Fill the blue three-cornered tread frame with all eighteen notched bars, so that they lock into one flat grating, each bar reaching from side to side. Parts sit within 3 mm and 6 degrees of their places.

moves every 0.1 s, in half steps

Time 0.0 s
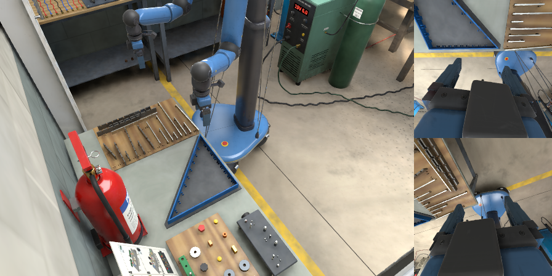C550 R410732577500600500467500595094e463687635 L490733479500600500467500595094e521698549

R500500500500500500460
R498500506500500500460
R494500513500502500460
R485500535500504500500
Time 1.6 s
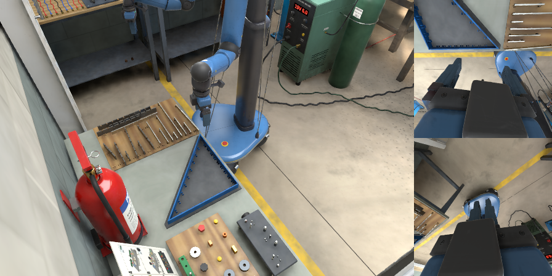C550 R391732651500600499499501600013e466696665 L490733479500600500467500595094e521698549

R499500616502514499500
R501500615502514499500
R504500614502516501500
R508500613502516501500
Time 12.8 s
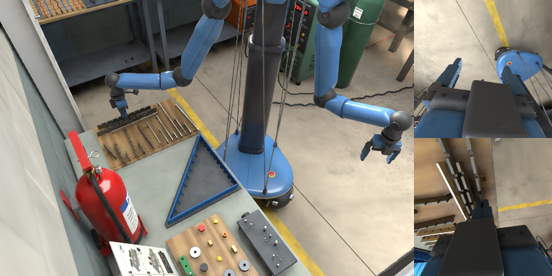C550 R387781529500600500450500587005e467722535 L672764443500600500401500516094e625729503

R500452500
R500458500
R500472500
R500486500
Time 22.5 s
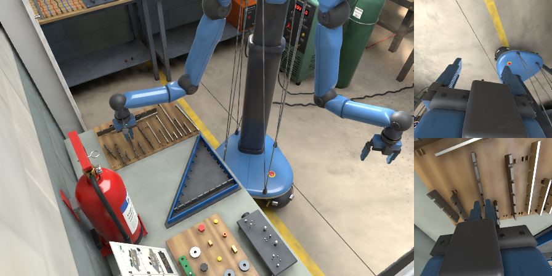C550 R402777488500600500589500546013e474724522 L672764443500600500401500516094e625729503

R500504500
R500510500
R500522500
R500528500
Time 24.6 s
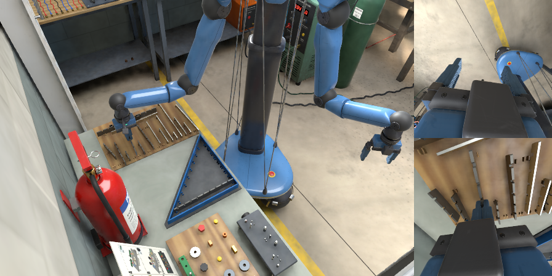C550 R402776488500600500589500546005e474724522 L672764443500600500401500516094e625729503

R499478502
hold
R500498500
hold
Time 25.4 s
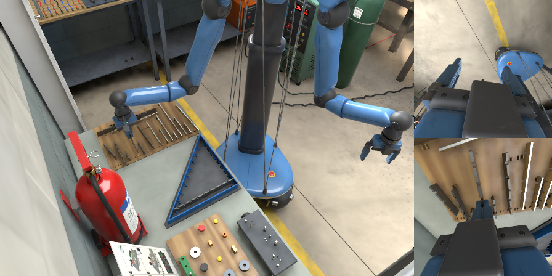C550 R404772486500600500586500551005e474724522 L672764443500600500401500516094e625729503

R567484464500464500500
R590490452500454500500
R604496443502446501500
R609500441502442501500
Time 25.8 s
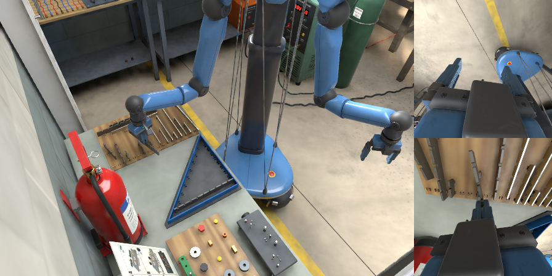C550 R425770475499600501562500579005e485728523 L672764443500600500401500516094e625729503

R608502440500444500500
R608500440500444500500
R607498442500442500500
R608498440500442500500
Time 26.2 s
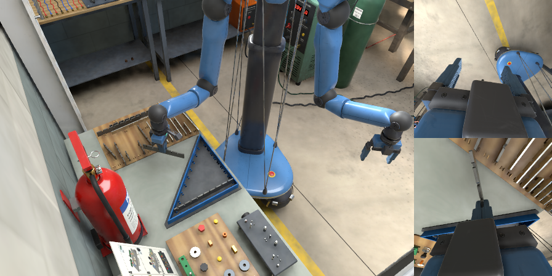C550 R448770462497600501522500597005e495729524 L672764443500600500401500516094e625729503

R610498439501444498500
R606496440500444500500
R606498440498442499500
R605500441498444499500
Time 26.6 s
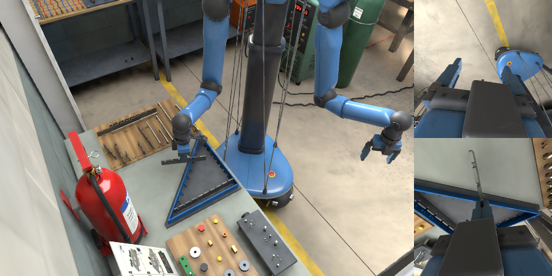C550 R472770449497600500479500598005e500730523 L672764443500600500401500516094e625729503

R602498445500446500500
R585500452500454500500
R563504462499466498500
R536508477499482498500
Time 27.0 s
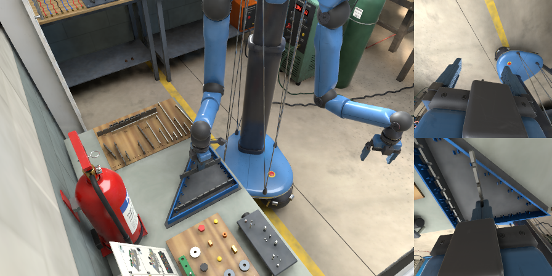C550 R488771440497600499452499588005e502729518 L672764443500600500401500516094e625729503

R515510490500492500500
R503508497
R500504500
hold
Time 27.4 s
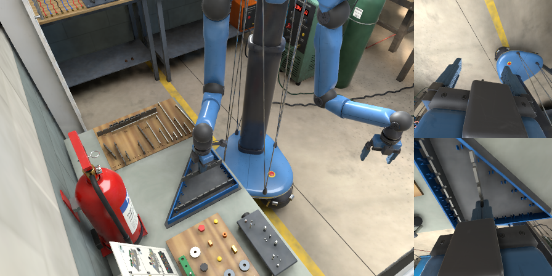C550 R490773439497600499449499586005e503729517 L672764443500600500401500516094e625729503

hold
hold
R502506501
R502512501498502501500
R502514501
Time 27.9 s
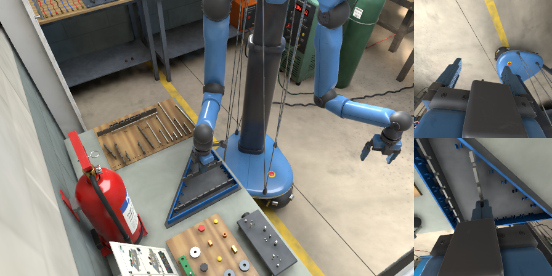C550 R490775439496600498449500586005e503729518 L672764443500600500401500516094e625729503

R502510501
R504506501
R507502504
R505504504501500498500
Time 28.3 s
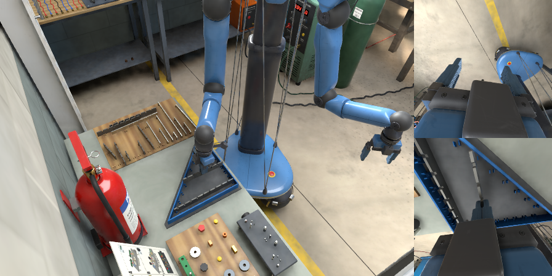C550 R491777439496600498450500586005e503729519 L672764443500600500401500516094e625729503

R501506502503500497500
R499512502504500495500
R498514499
R498516499501500498500
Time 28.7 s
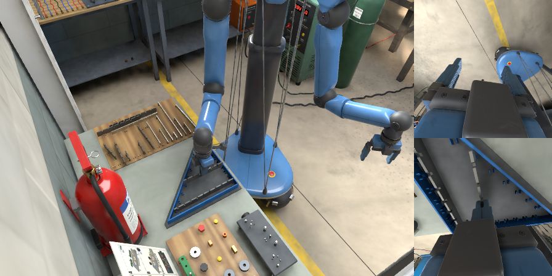C550 R491779439499600499450500586005e503729518 L672764443500600500401500516094e625729503

R499516502
R499514502
R500512500
R500510500500500500500
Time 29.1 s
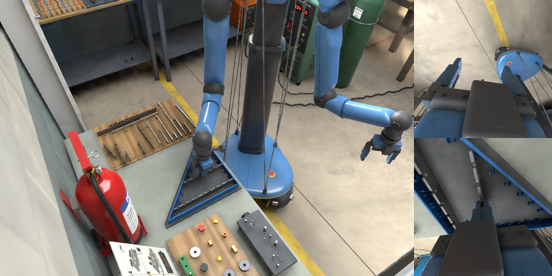C550 R490783439499600500449500586005e503729519 L672764443500600500401500516094e625729503

R501504498
R500502500
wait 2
R500502500499500502514
R500502500499500502508
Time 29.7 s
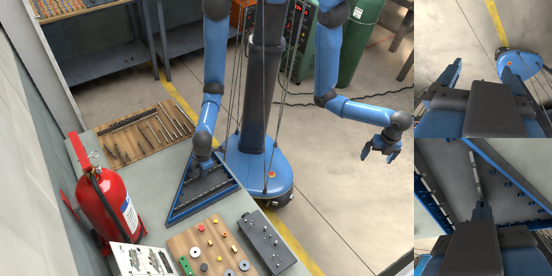C550 R490783439500600500449500586005e503729518 L672764443500600500401500516094e625729503

hold
hold
R500502500
hold
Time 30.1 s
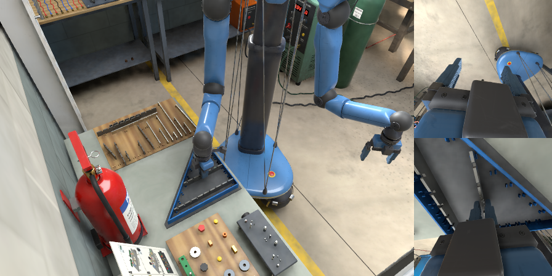C550 R490784439499600500449500586013e503729518 L672764443500600500401500516094e625729503

hold
hold
R500492500
R499482502
R494464505500504500500
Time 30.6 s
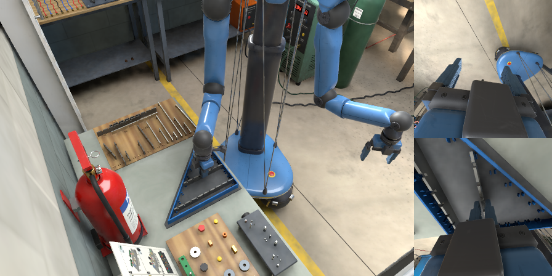C550 R490782439499600500449500586013e503729519 L672764443500600500401500516094e625729503

R486452512500510500500
R462460528501522498500
R437476550501536498500
R415490567500548500500
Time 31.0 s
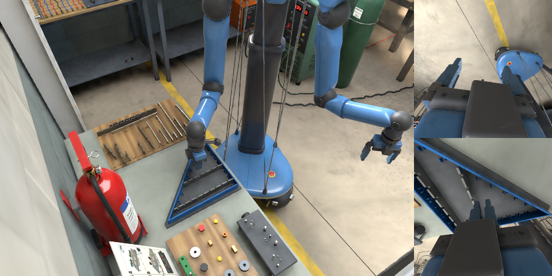C550 R482774446500600500464500593013e502730522 L672764443500600500401500516094e625729503

R402498575500556500500
R399500579502560501500
R401500579502560501500
R401500579502560501500
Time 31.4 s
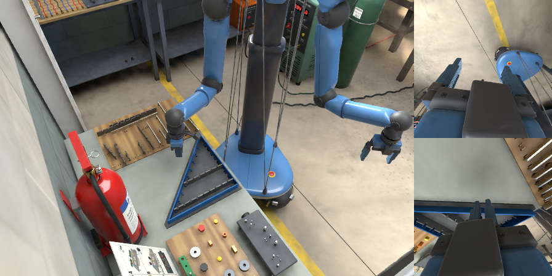C550 R461774462500600500508500600013e501731530 L672764443500600500401500516094e625729503

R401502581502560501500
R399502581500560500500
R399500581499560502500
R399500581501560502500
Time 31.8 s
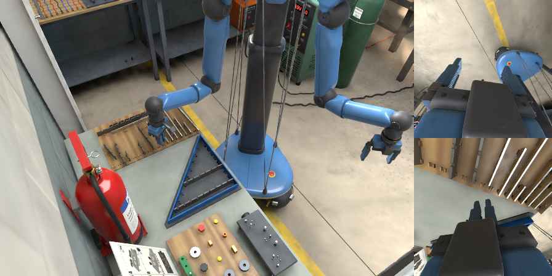C550 R439774480501600499551500586013e498731531 L672764443500600500401500516094e625729503

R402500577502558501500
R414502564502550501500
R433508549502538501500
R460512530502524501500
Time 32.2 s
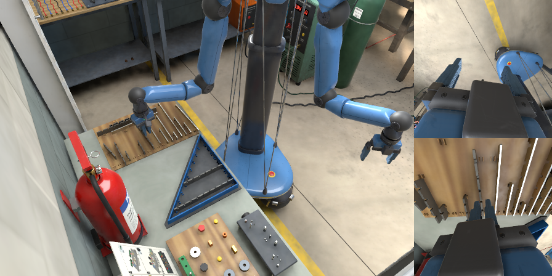C550 R422774493501600500577499563013e491729530 L672764443500600500401500516094e625729503

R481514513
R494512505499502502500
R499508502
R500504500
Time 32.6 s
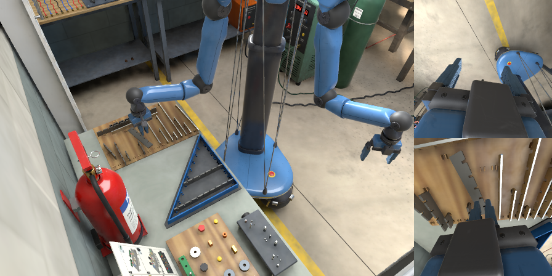C550 R418777496501600499582500557013e490729530 L672764443500600500401500516094e625729503

hold
hold
R498494493500502500500
R497488482
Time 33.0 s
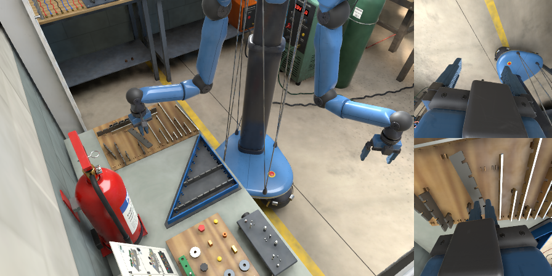C550 R418777496501600500582500557013e489729530 L672764443500600500401500516094e625729503

R494484458500506500500
R491482439500508500500
R490492436500508500500
R490504443500506500500
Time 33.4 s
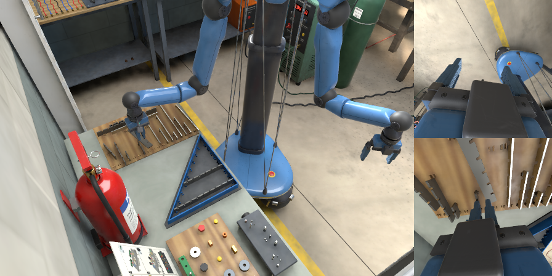C550 R417774486500600500585500553013e484728525 L672764443500600500401500516094e625729503

R494512465500504500500
R498514485
R501510498
R500506500
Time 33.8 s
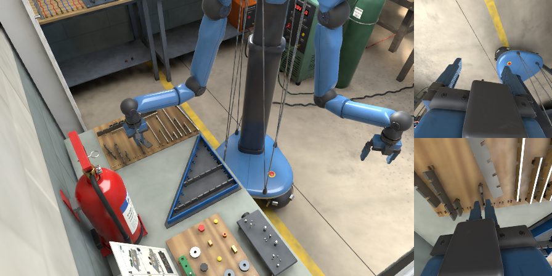C550 R416777479500600500586500551013e482727523 L672764443500600500401500516094e625729503

hold
R500500500
hold
hold
R500504500
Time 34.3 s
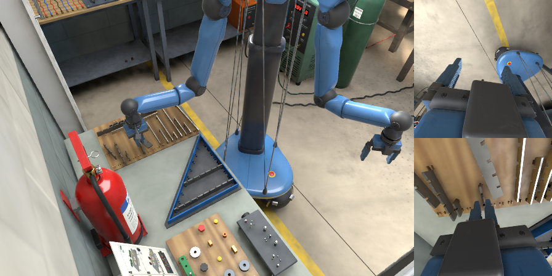C550 R416777479500600500586500551013e482727523 L672764443500600500401500516094e625729503

R500512500
R500522500
R498528499
R498522499
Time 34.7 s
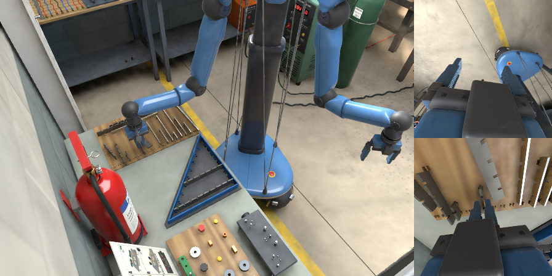C550 R415782479500600500586500551013e482727523 L672764443500600500401500516094e625729503

R500512500
hold
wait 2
R500500500500500500487
hold
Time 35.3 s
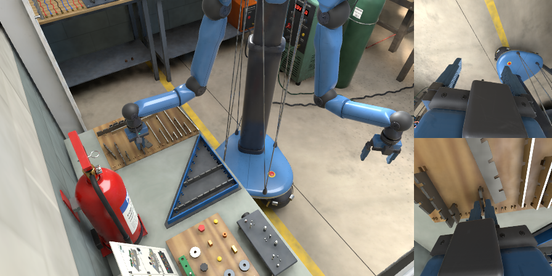C550 R415783479500600500586500551013e483727523 L672764443500600500401500516094e625729503

hold
hold
hold
hold
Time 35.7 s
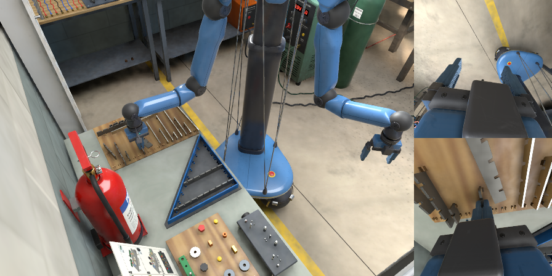C550 R415783479500600500586500551005e483727523 L672764443500600500401500516094e625729503

R499494502
R500486500
R500474500
R500460500
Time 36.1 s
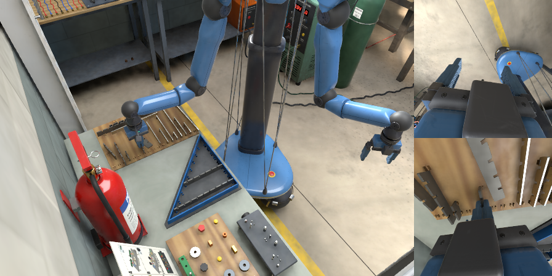C550 R415779479500600500586500551005e482727523 L672764443500600500401500516094e625729503

R499458502
R499468502
R500482500
R500492500
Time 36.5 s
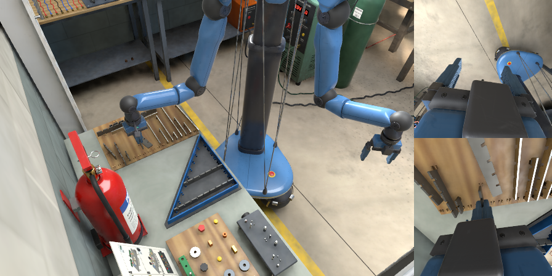C550 R415773479500600500586500551005e482727522 L672764443500600500401500516094e625729503

hold
hold
R508494500500496500500
R521488498500488500500
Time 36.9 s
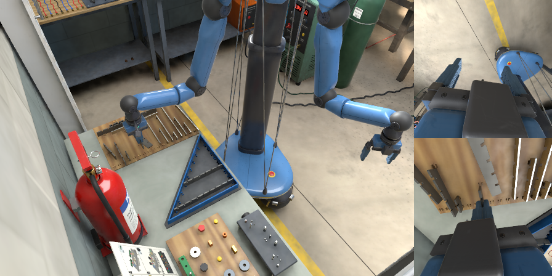C550 R417773480500600500585500553005e482727523 L672764443500600500401500516094e625729503

R547484495502472501500
R575484493503454503500
R601490490503438503500
R614498488503428503500
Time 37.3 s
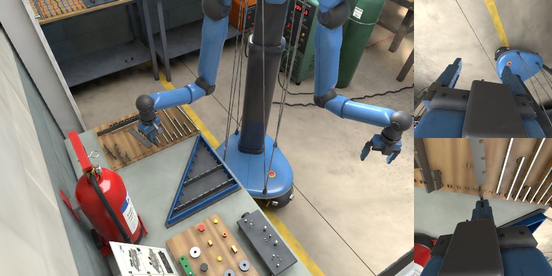C550 R431770478498600501564500577005e493730527 L672764443500600500401500516094e625729503

R620500490501426502500
R622500490501426502500
R620500490501424502500
R620500490501424502500
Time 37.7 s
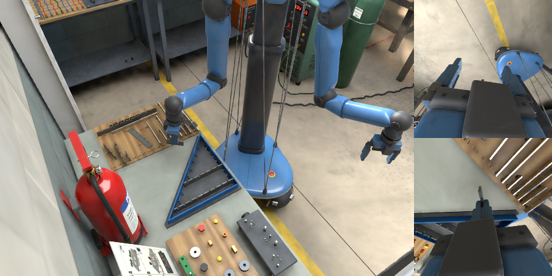C550 R458770476494600501511500599005e506731539 L672764443500600500401500516094e625729503

R620500488499426502500
R615502486499428502500
R595504489499440502500
R572506490498456501500
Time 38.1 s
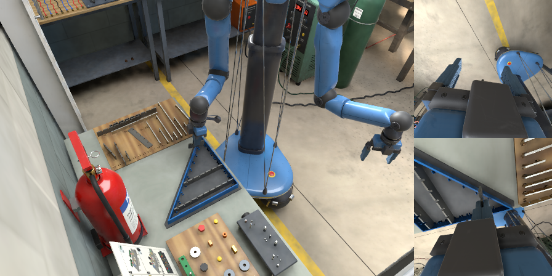C550 R484771473491600497456499590005e509730550 L672764443500600500401500516094e625729503

R540508493498476499500
R516512496501490498500
R505510497
R501506498
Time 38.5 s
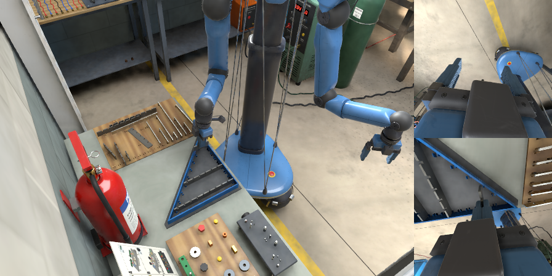C550 R488773472492600496449499586005e509730552 L672764443500600500401500516094e625729503

R500502500
hold
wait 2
R502504501
R501510502498500501500
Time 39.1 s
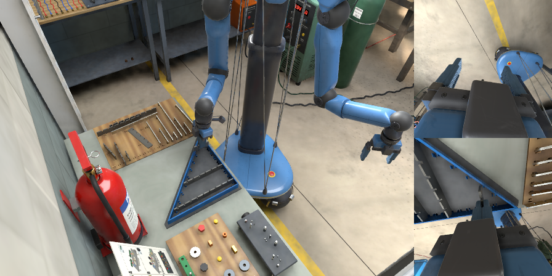C550 R488773472492600496449500586005e509730552 L672764443500600500401500516094e625729503

R501512502
R503512503
R505508504
R505504504
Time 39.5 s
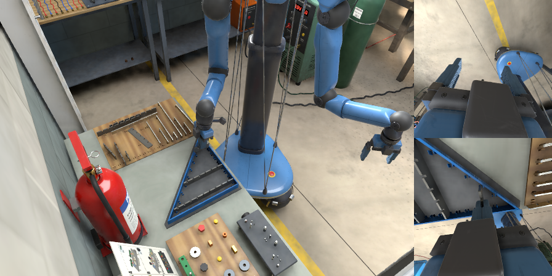C550 R489776473491599495449500586005e509730554 L672764443500600500401500516094e625729503

R503504503504500495500
R501508502508500488500
R499514502508500488500
R499520502505500491500
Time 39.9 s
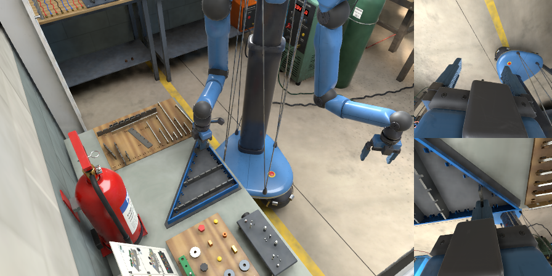C550 R488777473496600498449500586005e509730551 L672764443500600500401500516094e625729503

R499520502504500495500
R501518502503500497500
R502516501
R501516502
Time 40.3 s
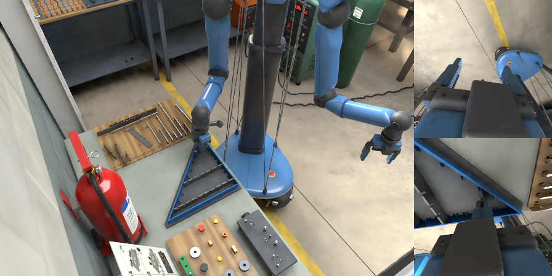C550 R488782473499600500449500586005e509730550 L672764443500600500401500516094e625729503

R501510502
R502506501
hold
hold
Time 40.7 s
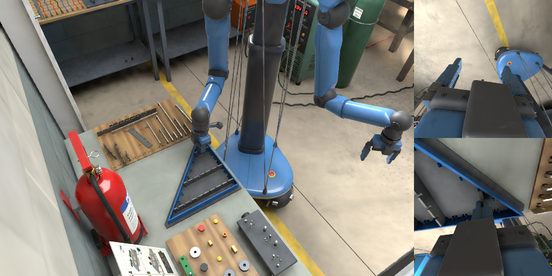C550 R488783473500600500449500586005e509730550 L672764443500600500401500516094e625729503

hold
R501500502500500500514
R501500502500500500508
hold
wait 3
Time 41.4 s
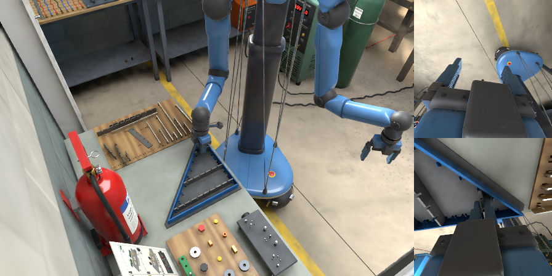C550 R488783473500600500449500586013e509730550 L672764443500600500401500516094e625729503

hold
hold
R500492500
R500482500
R496468499500502500500
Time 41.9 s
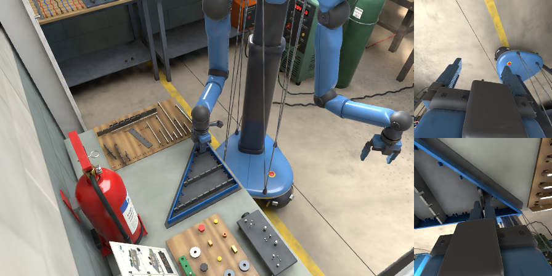C550 R488781473500600500449500586013e509730550 L672764443500600500401500516094e625729503

R486456498500506500500
R463462499500516500500
R435474500500530500500
R406488499500544500500
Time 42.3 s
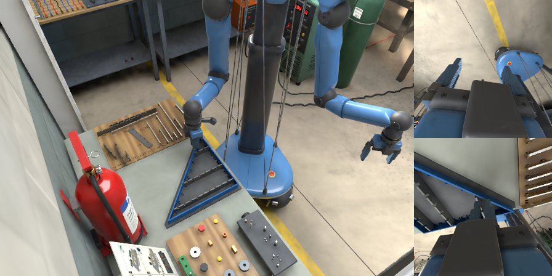C550 R478774473500600500465500594013e509731546 L672764443500600500401500516094e625729503

R388496498500552500500
R380500498502554501500
R378500497502556501500
R378500497500556500500
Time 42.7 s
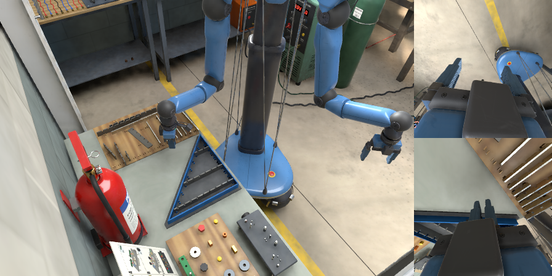C550 R451774472501600500506500600013e503731534 L672764443500600500401500516094e625729503

R377500499499556502500
R378498497501556502500
R376498495501556502500
R376500495499558502500
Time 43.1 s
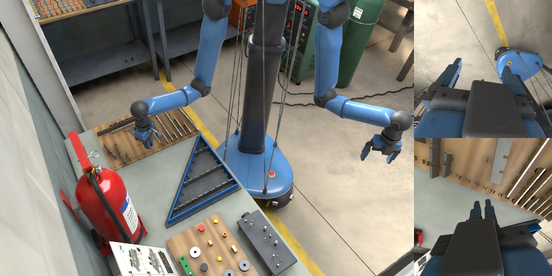C550 R425773472501600500547499588013e488728523 L672764443500600500401500516094e625729503

R378500495499558502500
R380500496500556500500
R384500497499552502500
R404504499501542502500
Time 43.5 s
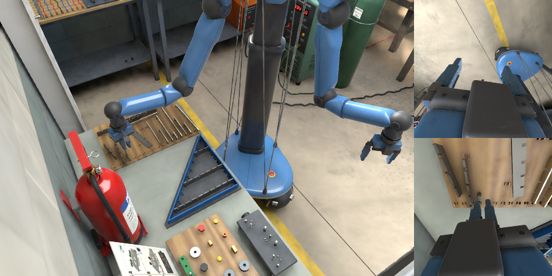C550 R402774471501600500576499566013e469720514 L672764443500600500401500516094e625729503

R430508498501532502500
R461512497499520502500
R484514497
R496512499
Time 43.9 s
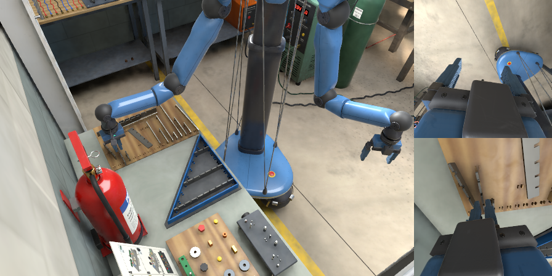C550 R392777471501600500585499553013e460714511 L672764443500600500401500516094e625729503

R500506500
hold
hold
hold
R501506498
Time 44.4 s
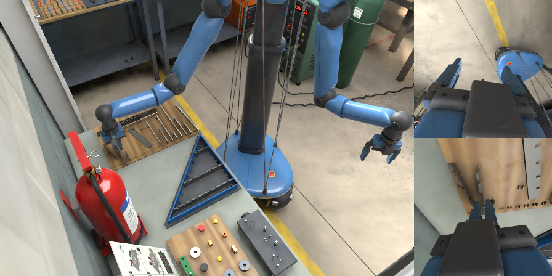C550 R392777471500600500585500553013e460714511 L672764443500600500401500516094e625729503

R501512498
R501520498
R501526498
R501522498
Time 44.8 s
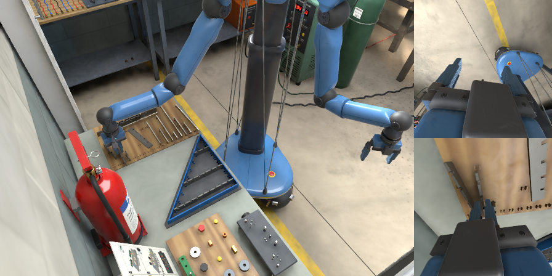C550 R392782470500600500585500553013e460714511 L672764443500600500401500516094e625729503

R500512500
hold
hold
hold
R500500500500500500487
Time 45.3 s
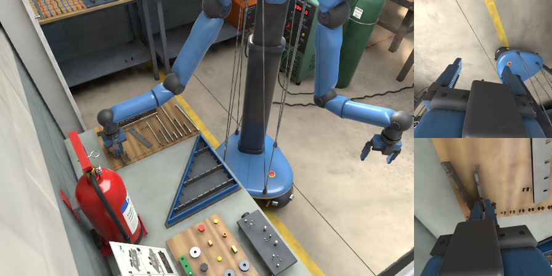C550 R392783470500600500585500553013e460714511 L672764443500600500401500516094e625729503

hold
hold
hold
hold
hold
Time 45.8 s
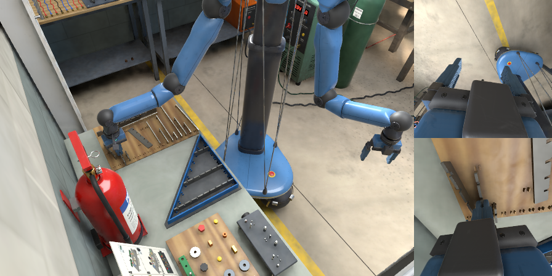C550 R392783470500600500585500553005e460714511 L672764443500600500401500516094e625729503

R500494500
R500486500
R499474502
R501460502
